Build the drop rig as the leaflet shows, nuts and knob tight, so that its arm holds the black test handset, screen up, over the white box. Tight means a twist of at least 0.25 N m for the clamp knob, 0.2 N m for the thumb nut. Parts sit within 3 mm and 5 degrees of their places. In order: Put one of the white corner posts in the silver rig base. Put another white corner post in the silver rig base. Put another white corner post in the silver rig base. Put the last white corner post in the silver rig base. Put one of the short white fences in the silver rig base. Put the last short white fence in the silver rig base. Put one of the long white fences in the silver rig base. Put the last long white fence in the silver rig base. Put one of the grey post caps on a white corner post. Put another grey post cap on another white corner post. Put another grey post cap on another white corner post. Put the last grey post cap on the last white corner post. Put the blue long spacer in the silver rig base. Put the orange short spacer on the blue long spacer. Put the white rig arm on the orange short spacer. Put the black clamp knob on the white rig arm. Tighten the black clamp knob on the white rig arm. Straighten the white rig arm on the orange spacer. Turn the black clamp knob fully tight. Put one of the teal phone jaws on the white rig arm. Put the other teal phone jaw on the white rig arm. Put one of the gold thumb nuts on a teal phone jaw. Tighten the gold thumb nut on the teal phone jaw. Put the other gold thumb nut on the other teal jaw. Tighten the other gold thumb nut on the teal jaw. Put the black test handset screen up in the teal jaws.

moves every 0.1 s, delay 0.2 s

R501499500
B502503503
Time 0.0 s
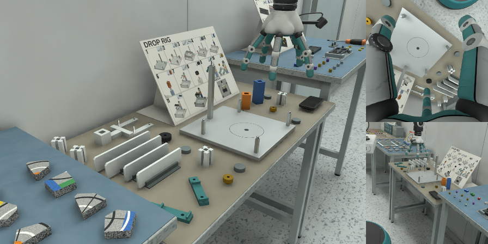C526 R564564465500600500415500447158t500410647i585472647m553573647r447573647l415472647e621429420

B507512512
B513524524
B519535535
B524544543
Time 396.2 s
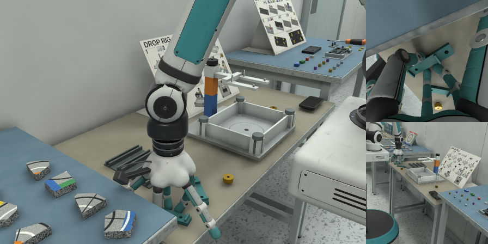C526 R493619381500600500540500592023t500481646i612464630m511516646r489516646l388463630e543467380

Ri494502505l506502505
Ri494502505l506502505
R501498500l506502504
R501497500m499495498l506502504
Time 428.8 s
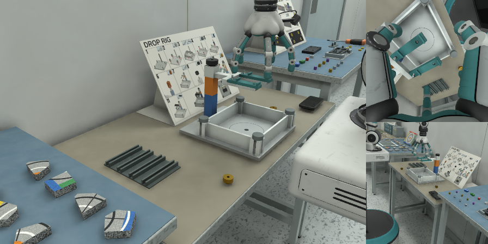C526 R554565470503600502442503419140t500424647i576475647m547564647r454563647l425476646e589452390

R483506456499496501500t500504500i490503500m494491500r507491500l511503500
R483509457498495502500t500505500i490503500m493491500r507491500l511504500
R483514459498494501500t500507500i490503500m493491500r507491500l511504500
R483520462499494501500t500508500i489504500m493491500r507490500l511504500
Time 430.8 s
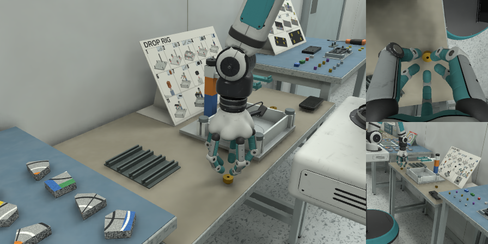C526 R528610413500600501469501405037t500470646i523493645m514520645r485520645l477492645e568456392

R501499500
hold
R501500500l496499501
R501502500
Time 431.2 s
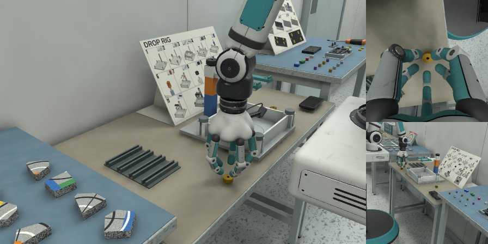C526 R528611413500600501469501405039t500471647i526492646m515521646r484521646l475492646e567456392

R501505500
R502509500499500500500
R502512500
R501511500
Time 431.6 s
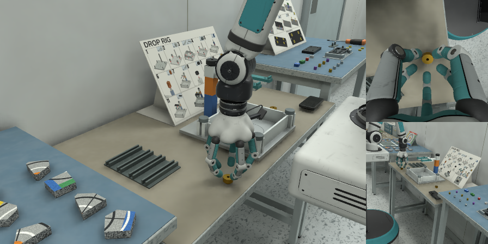C526 R528613412500600501469501405041t500471647i527491646m516523646r483523646l472491646e566457393

R501507500
R501503500
hold
hold
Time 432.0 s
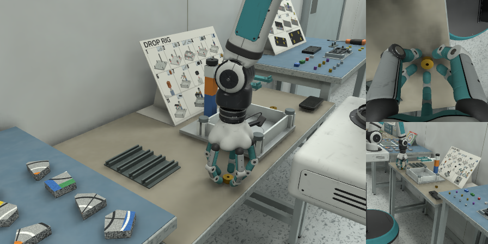C526 R528617412500600500469500405041t500471647i528491646m517523646r483523646l472491646e561459395

hold
hold
hold
R501499501
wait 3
Rt500504500i497501500m499498500r502498500l503501500
Rt500506500i495501500m498497500r503497500l505501500
Rm498496500
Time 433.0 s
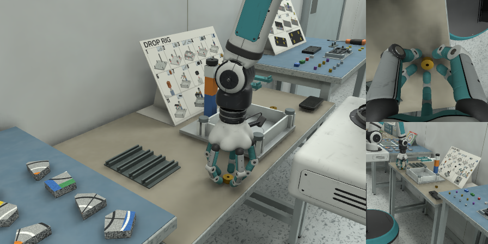C526 R528617412500600500469500405041t500472647i527491647m516523646r483523646l473491646e561459396

Rt500506500i495501500m498496500r503496500l505502500
Rt500505500i495502500m497496500r502496500l505502500
Rt500505500i495502500r502496500l505502500
Rt500506500i495502500m497497500r503496500l505502500
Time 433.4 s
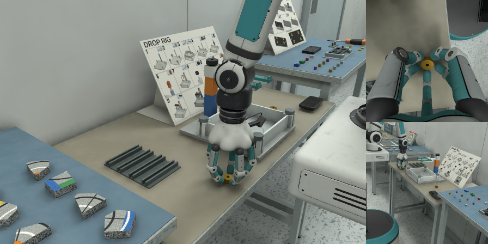C526 R528617412500600500469500405029t500479647i522493647m514519646r486519646l478493647e561459396

Rt500505500i495502500m497496500r503496500l505502500
Ri495502500r502498500l505502500
Rt500503499i497501499m499498499r502498499l503501499
Rt500506496i493502495m496495496r505494496l507502495
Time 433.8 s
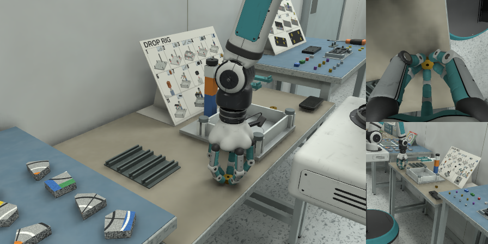C526 R528617412500600500469500405022t500483648i518494648m512516647r488516647l482494647e561459396

Rt500509495i488504493m493491494r507490494l512503493
Rm493491494
Ri489503494r507490494l511503494
hold
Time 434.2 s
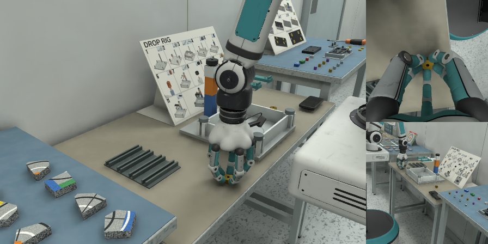C526 R528617412500600500469500405021t500485647i517495647m511516646r488516647l483495646e561459396

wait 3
Rt500504498i495502497m497495497r504495497l505501497
Rt500499500i499500500m500499500r500499500l501500500
Ri501500500m500501500r500501500l499500500
Rm500501500r499501500
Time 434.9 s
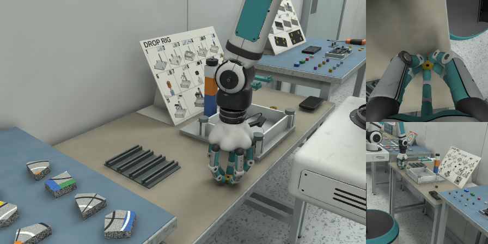C526 R528617412500600500469500405021t500484647i517494646m511516646r488516647l483495647e561459396

Rt500500499m500501500l499500500
Rt500499500i501500500m501501500r499501500
Rt500494500i505498500m503504500r497504500l495498500
Rt500493500i507498500m504505500r497505500
